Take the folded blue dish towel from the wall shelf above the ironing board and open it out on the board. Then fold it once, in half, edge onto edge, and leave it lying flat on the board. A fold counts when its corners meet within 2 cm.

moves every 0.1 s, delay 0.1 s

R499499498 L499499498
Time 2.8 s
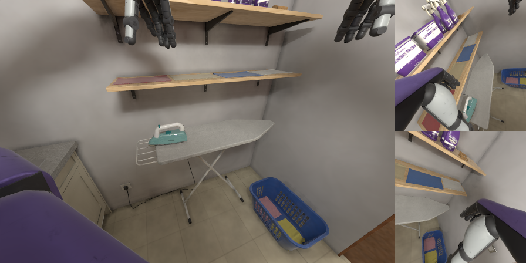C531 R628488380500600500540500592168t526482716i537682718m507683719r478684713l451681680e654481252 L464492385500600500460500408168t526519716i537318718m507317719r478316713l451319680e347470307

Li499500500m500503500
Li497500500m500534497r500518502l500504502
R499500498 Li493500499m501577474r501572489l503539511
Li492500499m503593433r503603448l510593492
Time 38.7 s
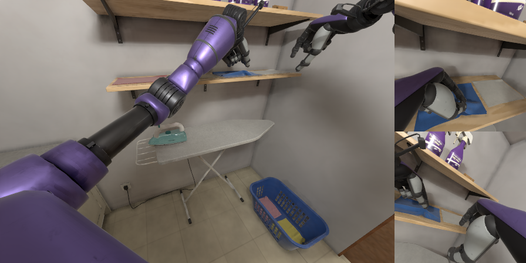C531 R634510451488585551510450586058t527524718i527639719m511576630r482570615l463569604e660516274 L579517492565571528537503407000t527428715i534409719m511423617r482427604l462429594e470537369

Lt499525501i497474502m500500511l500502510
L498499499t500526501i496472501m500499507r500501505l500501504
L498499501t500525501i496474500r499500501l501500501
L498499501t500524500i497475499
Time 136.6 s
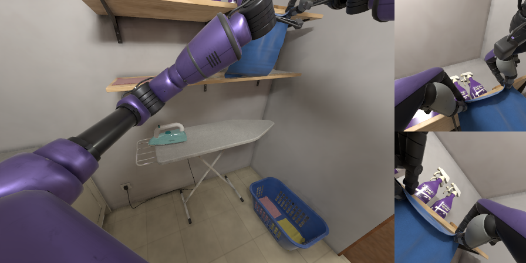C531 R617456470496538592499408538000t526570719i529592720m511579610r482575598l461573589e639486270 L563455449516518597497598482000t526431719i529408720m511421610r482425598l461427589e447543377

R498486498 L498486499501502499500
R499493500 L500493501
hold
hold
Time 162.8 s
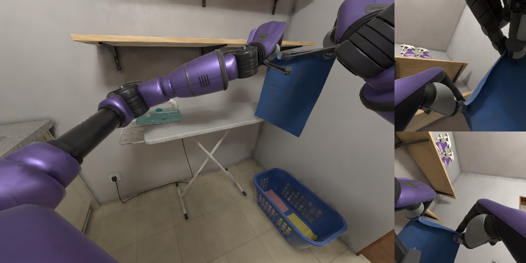C531 R620500390546546576532412535000t525570719i529592720m511579610r482575598l461573589e665561273 L599503444556537574478593470000t525431719i529408720m511421610r482425598l461427589e432542375

R499501500 L500503500505497497500
R499502501 L501505501507496496500e514519500
R499502502501499500500 L501508501509494495500
R499502503 L501509502511492494500
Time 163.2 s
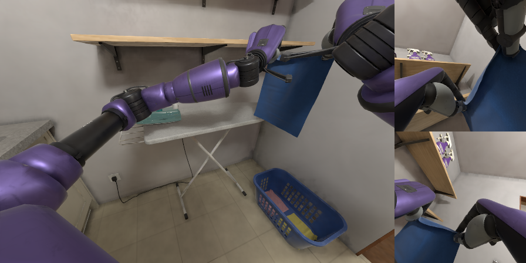C531 R620501390546546576532412535000t525570719i529592720m511579610r482575598l461573589e665562273 L598504444553529580483596477000t525431719i529408720m511421610r482425598l461427589e433547375

R499503503500499501500 L502511502513491493500
R498504504500498501500 L502512503514490491500
R497504505 L501513505514491491500e531533493
R497503507 L500512507513491492500e529526492
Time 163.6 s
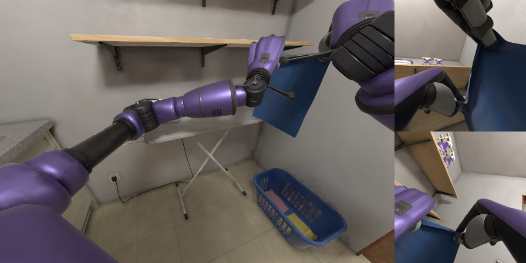C531 R619503393544547577532412535000t525570719i529592720m511579610r482575598l461573589e665564273 L598508446545508589496600493000t525431719i529408720m511421610r482425598l461427589e441559375

R495502511501499500500 L497509511511492494500e526519493
R493502514 L495506515509494495500e522515494
R491502518 L493505521506496497500e516512495
R489500522 L490503525504497498500e511506497
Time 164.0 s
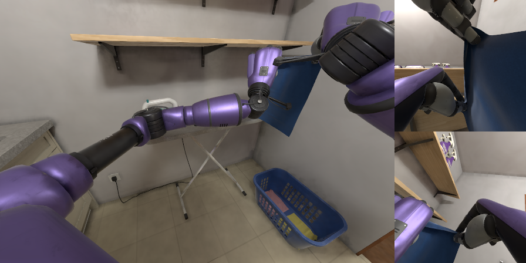C531 R617505399544547577532412535000t525570719i529592720m511579610r482575598l461573589e663565275 L596510452536490593504600509000t525431719i529408720m511421610r482425598l461427589e449565373

R487498525 L487500527502498499500
R486499528e483502514 L487500529
R486498530501499499500e483500513 L486499531
R485497529e482502513 L485498531
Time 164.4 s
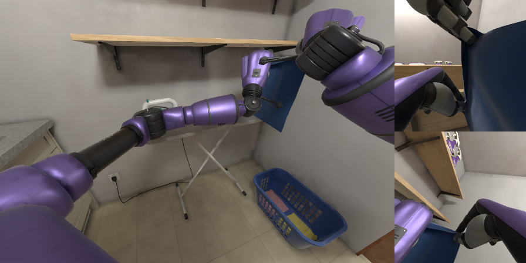C531 R612505411544547577532412536000t525570719i529592720m511579610r482575598l461573589e656563281 L591511464533487593505599512000t525431719i529408720m511421610r482425598l461427589e449566373

R486498528e480503514 L485499531500500500500
R486499528e481503513 L485500531
R486499529e480503513 L485500531
R486498529e479502513 L486499530
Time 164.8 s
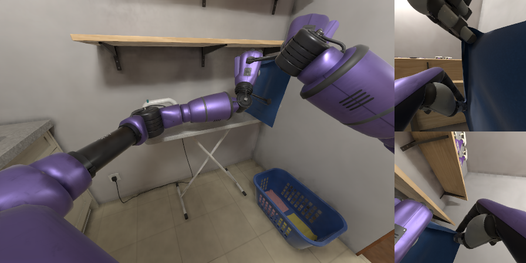C531 R606505424544548576531412537000t525570719i529592720m511579610r482575598l461573589e647560287 L585511478534487593505599512000t525431719i529408720m511421610r482425598l461427589e446564373

R486497528e479502512 L485498530
R486498528e478502512 L485499530
R486498529e477502512 L485498531
R486499528e478500511 L486499531
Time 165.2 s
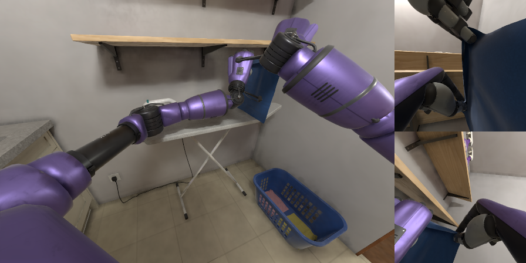C531 R601505438544548576532412537000t525570719i529592720m511579610r482575598l461573589e637558293 L579511492534487593505599512000t525431719i529408720m511421610r482425598l461427589e446563374

R486498528 L486499530
R486497527 L485499528
R487497525 L486498526
R488498522 L487499524
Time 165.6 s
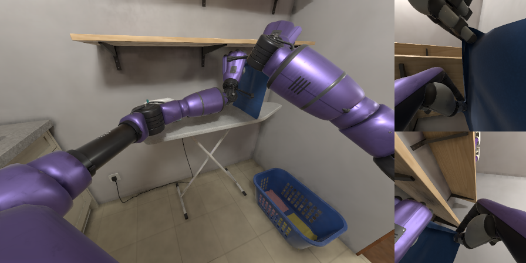C531 R595505451544548576531412537000t525570719i529592720m511579610r482575598l461573589e626554298 L574510505534486593505599512000t525431719i529408720m511421610r482425598l461427589e448561373

R490498518e484493505 L490499519
R492498513e492485502 L491499514
R495496507e495487501 L494498508
R497497503e496494501 L496499504
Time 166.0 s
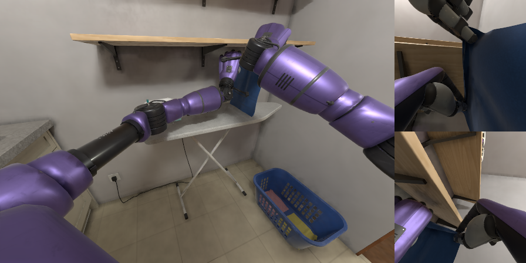C531 R591505460545546577531412535000t525570719i529592720m511579610r482575598l461573589e618548300 L570510514534486593506599513000t525431719i529408720m511421610r482425598l461427589e451559372

R498497501e498497500
Re499502500
hold
hold
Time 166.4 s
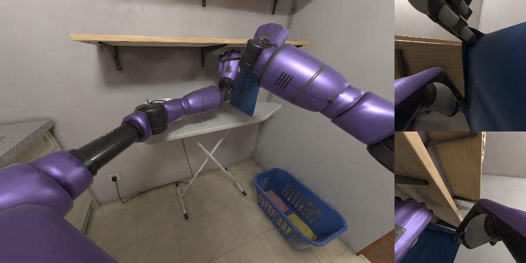C531 R590505461544546577531412535000t525570719i529592720m511579610r482575598l461573589e618545299 L569511515534487593505599512000t525431719i529408720m511421610r482425598l461427589e452559372

hold
hold
hold
hold
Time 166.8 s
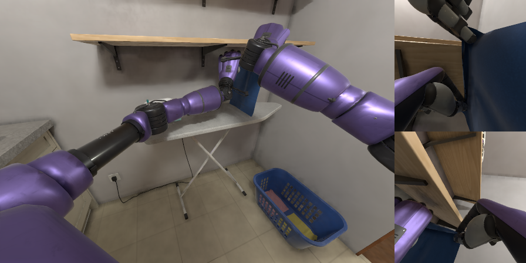C531 R590505461543546577531412535000t525570719i529592720m511579610r482575598l461573589e619545299 L569511515534487593505599512000t525431719i529408720m511421610r482425598l461427589e452559372

hold
hold
hold
hold
hold
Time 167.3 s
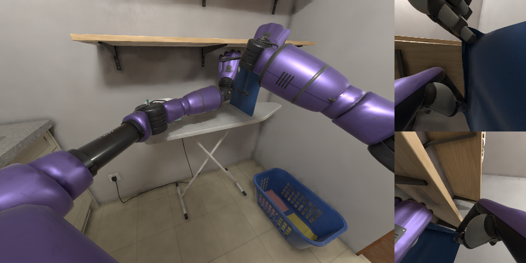C531 R590505461543546577531412535000t525570719i529592720m511579610r482575598l461573589e619545299 L569511515534487593505599512000t525431719i529408720m511421610r482425598l461427589e452559372

hold
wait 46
R498499497 L497500498
R497501497e495499502 L496501497500498500500
R494503496500500501500e496496501 L494503497500497499500
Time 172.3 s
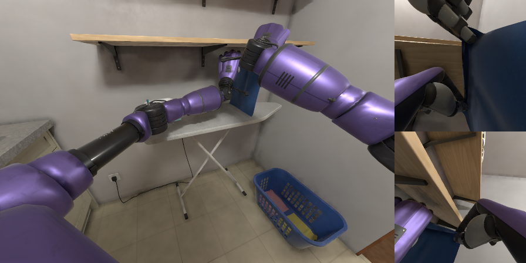C531 R590505461543546577531412535000t525570718i529592720m511579610r482575598l461573589e619545299 L569511515533487593505599512000t525431719i529408720m511421610r482425598l461427589e451559372

R492504494499500501500e496495501 L493504496499497499500
R490508493498500501500e496494501 L491507494499496500500
R488510494498500501500e495493501 L488510494498495501500
R486512493497500502500e494497501 L486512494497497502500
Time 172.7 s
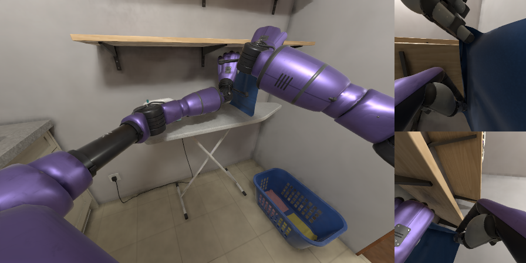C531 R587509459543547577531412536000t525570718i529592720m511579610r482575598l461573589e620542299 L566513513529488595505599511000t525431719i529408720m511421610r482425598l461427589e449562373

R483515491496499503500e494499502 L483513494496498502500
R480518491496499503500e493497502 L480514494494500503500
R481518491496500503500e492499502 L479515493493502504500
R480518491496499503500e492494502 L477515493491503505500
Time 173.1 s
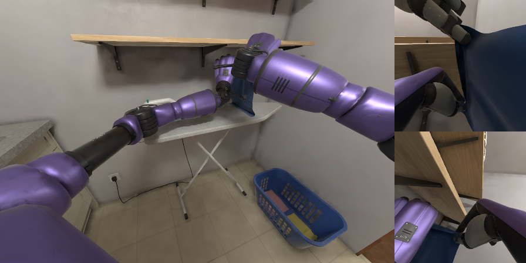C531 R580516457541550577534414538000t525570718i529592720m511579610r482575598l461573589e619539298 L559520511526496597502600504000t525431719i529408720m511421610r482425598l461427589e437565375

R479519490496499504500e493488500 L477516494490504505500
R480518490496499504500e491488501 L477513493490505505500e464497501
R480519490494499504500e489495503 L477515493488505507500
R479520491494499504500e488494503 L476515494487505507500
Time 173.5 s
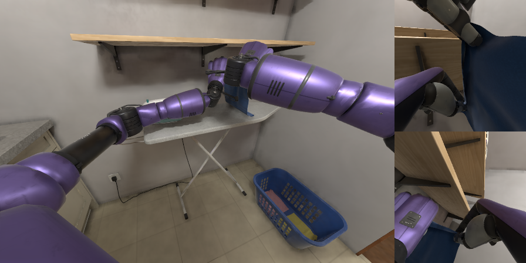C531 R571525453537554576537417541000t525570718i529592720m511579610r482575598l461573589e618533298 L550528507531511595495599490000t525431719i529408720m511421610r482425598l461427589e417565377

R479520490495500504500e488498503 L477516494486505507500
R479519490495500503500e487505505 L477516493485505508500
R479519491494500503500e486509506 L478514494484505508500
R479519490495500504500 L477514493484504508500
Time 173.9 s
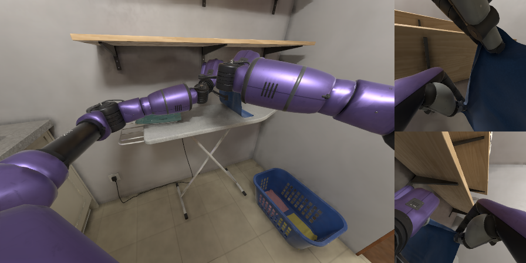C531 R563535450534559573541421545000t525570718i529592720m511579610r482575598l461573589e615531298 L541537504535532588484595472000t525431719i529408720m511421610r482425598l461427589e399559375

R478520490495500504500 L477516493483504509500
R479521491496500504500 L478516494483504509500
R478519491496499503500 L477515495483504508500
R479519490496500503500e487513506 L478515493484505508500e492466493
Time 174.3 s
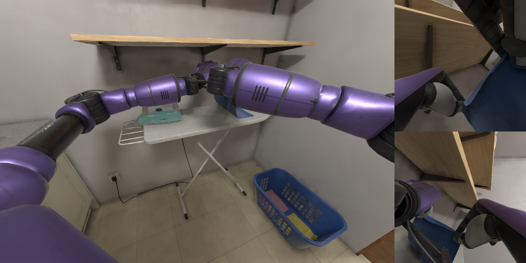C531 R553545446530566569545426550000t525570718i529592720m511579610r482575598l461573589e611535300 L532546501535554577473584453000t525431719i529408720m511421610r482425598l461427589e387548372

R479520491496500504500e485511506 L477515494484505509500
R479520491496500504500e486515506 L476516494485505509500
R480519490496500504500e487513505 L477515493487506508500
R478519490496500504500e487504503 L477516493489507508500
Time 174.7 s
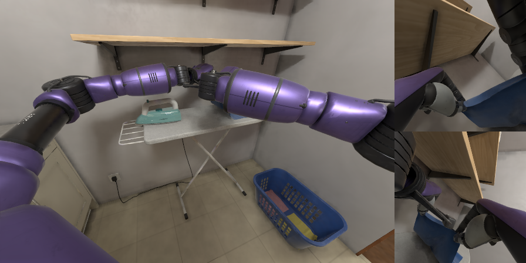C531 R544554442526570566549432554000t525570718i529592720m511579610r482575598l461573589e606538302 L523555498533573560460569439000t525431719i529408720m511421610r482425598l461427589e379534368

R478519491496500504500e486500503 L476516494490508508500e501486497
R479519491495500505500e486507504 L476517494491509508500e501500500
R479518491495500505500e487513504 L477518494493510507500
R479518491495500505500e485515505 L478518493493510507500
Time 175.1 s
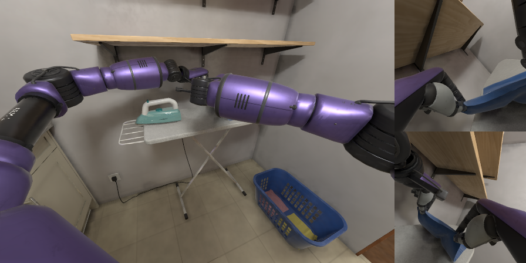C531 R535563438521575562554438557000t525570718i529592720m511579610r482575598l461573589e601538303 L513564494530583546445555437000t525431719i529408720m511421610r482425598l461427589e373528365

R479519491495500505500e485516505 L477517493494510507500
R479520491496500505500e486512504 L478518493494510507500
R479519491496500505500e487501502 L478520493493510507500
R479518491496500505500e487502502 L479518493493510506500
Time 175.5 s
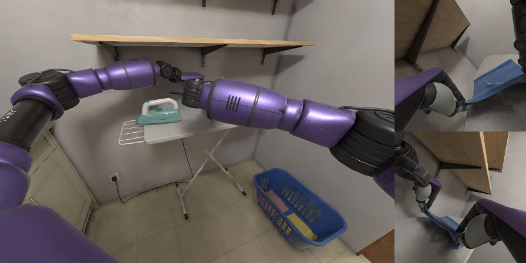C531 R526573435515580557558446560000t525570718i529592720m511579610r482575598l461573589e596542304 L504573491527590535431543442000t525431719i529408720m511421610r482425598l461427589e369530364

R479517490495500505500e486509503 L479517492494510506500
R481517491495500505500 L480517493494510506500
R484515493496500504500 L482516494494509506500
R486513494497500503500 L486513495495507505500
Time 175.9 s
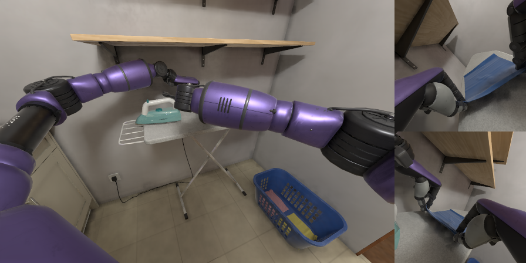C531 R517581431509584553563454563000t525570718i529592720m511579610r482575598l461573589e591543305 L494581487524594523419533451000t526431719i529408720m511421610r482425598l461427589e369537365

R488510494498500503500 L490510496496505504500
R492506495 L492506497497503503500
R496503497499500501500 L495503497498502503500
R498501498
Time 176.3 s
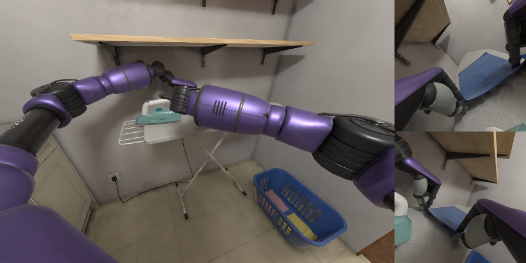C531 R511586429506586550564458564000t525570718i529592720m511579610r482575598l461573589e588546305 L489586485521596516414526457000t526431719i529408720m511421610r482425598l461427589e371539366

L499500499
hold
hold
hold
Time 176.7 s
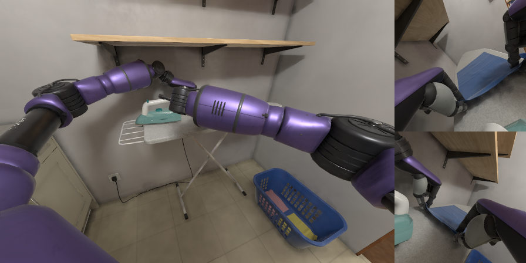C531 R511587429506587550565459564000t525570718i529592720m511579610r482575598l461573589e587546305 L489587485519597515413524457000t526431719i529408720m511421610r482425598l461427589e371539366

hold
hold
hold
hold
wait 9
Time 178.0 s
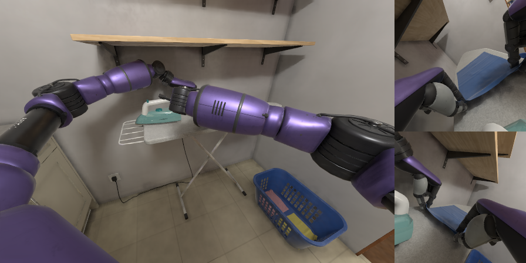C531 R511587429506587550565459564000t525570718i529592720m511579610r482575598l461573589e587546305 L489587485519597515413524457000t526431719i529408720m511421610r482425598l461427589e371539366

hold
hold
hold
hold
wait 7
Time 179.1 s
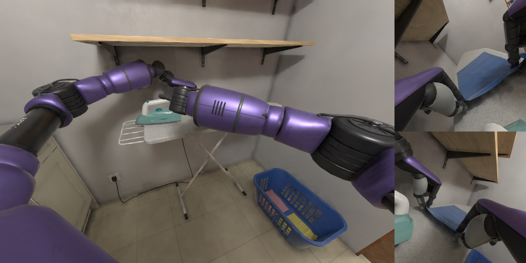C531 R511587429506587550565459564000t525570718i529592720m511579610r482575598l461573589e587546305 L489587485519597515413524457000t526431719i529408720m511421610r482425598l461427589e371539366

hold
hold
hold
hold
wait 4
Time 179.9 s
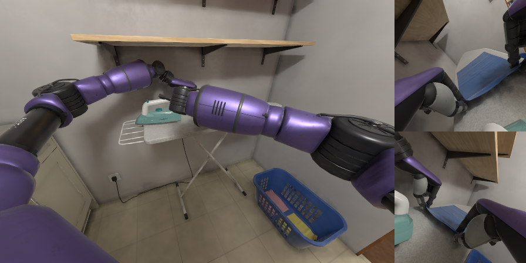C531 R511587429506587550565459564000t525570718i529592720m511579610r482575598l461573589e587546305 L489587485519597515413524457000t525431719i529408720m511421610r482425598l461427589e371539366

hold
hold
hold
hold
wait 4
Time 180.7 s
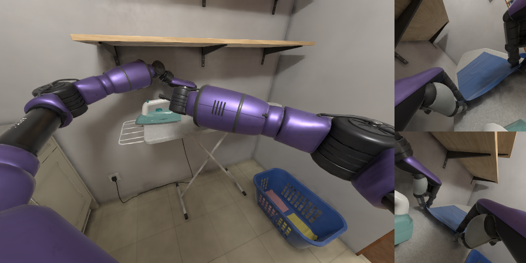C531 R511587429506587550565459564000t525570718i529592720m511579610r482575598l461573589e587546305 L489587485519597515413524457000t525431719i529408720m511421610r482425598l461427589e371539366

hold
hold
hold
hold
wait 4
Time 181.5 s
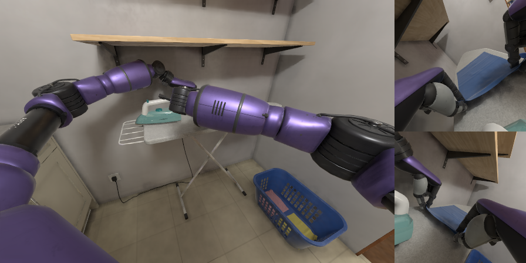C531 R511587429506587550565459564000t525570718i529592720m511579610r482575598l461573589e587546305 L489587485519597515413524457000t525431719i529408720m511421610r482425598l461427589e371539366

hold
hold
hold
hold
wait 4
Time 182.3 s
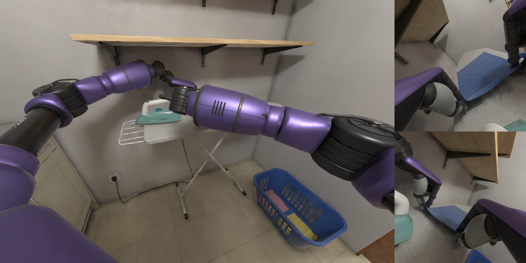C531 R511587429506587550565459564000t525570718i529592720m511579610r482575598l461573589e587546305 L489587485519597515413524457000t525431719i529408720m511421610r482425598l461427589e371539366

hold
hold
hold
hold
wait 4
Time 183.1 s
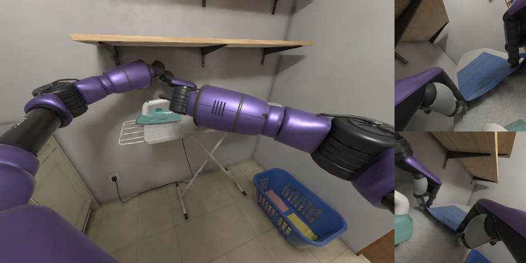C531 R511587429506587550565459564000t525570718i529592720m511579610r482575598l461573589e587546305 L489587485519597515413524457000t525431719i529408720m511421610r482425598l461427589e371539366

hold
hold
hold
hold
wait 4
